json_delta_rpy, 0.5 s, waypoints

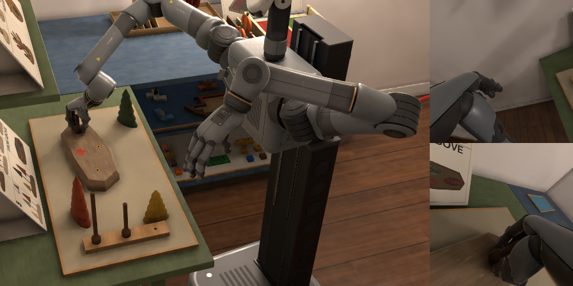R 521 -412 64, 1 1 -100, 48 -88 -1, 13, tips 13 30 122, 25 64 124, 6 57 122, -13 40 62. L 416 315 417, 0 0 -100, -96 -28 0, 96, tips 17 13 122, 29 -106 123, 6 -107 125, -18 -107 121. Camera 965 1304 1297, -40 -70 -59, -89 46 5

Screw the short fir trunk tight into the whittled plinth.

{"right": {"position": {"x": -1.5, "y": -0.5, "z": 0.1}, "rotation": {"roll": -0.2, "pitch": 0.2, "yaw": -19.7}, "grip": 0.00, "thumb": {"thumb_x": 8.6, "thumb_y": 23.3, "thumb_z": -7.9}, "index": {"index_x": -1.0, "index_y": -15.2, "index_z": -4.3}, "middle": {"middle_x": 0.0, "middle_y": -4.6, "middle_z": -1.3}, "ring": {"ring_x": 0.0, "ring_y": 0.5, "ring_z": -4.3}}, "left": {"position": {"x": 0.5, "y": -1.2, "z": 0.6}}}
